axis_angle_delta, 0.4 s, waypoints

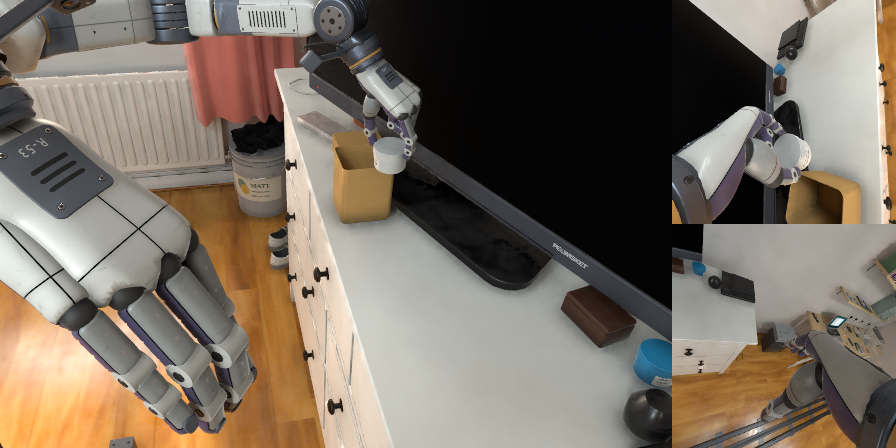R 609 -82 387, 0 0 -100, 100 0 0, 96, tips 15 -12 123, 21 106 124, 4 106 125, -13 107 122, -28 104 102. L 575 550 191, 4 15 -99, -96 29 1, 37, tips 15 -11 125, 15 -79 125, 6 -45 62, -10 -42 56, -22 -42 51. Camera 783 -237 634, -29 74 -60, 93 38 3

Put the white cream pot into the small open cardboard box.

right position: 0.0 0.0 0.0
left position: -6.8 6.7 -0.3; rotation: 0.22 -0.09 0.97 8.3; gripper: 2.1; thumb: 0.1 -2.0 -0.2; index: 0.1 1.9 -0.3; middle: 0.0 0.1 0.1; ring: 0.0 0.0 0.0; little: 0.1 0.1 0.1
